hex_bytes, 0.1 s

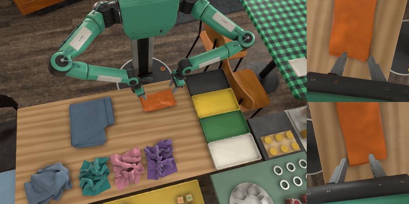R -20 1217 599, 34 94 -5, 24 -14 -96, 50. L 165 1218 649, -27 94 -20, -25 13 96, 50. Base. Camera 1293, 3 91 41, 100 -3 0

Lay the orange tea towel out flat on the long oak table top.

7F589D8168747D48218F68287648297A17C97DA8FE800800800
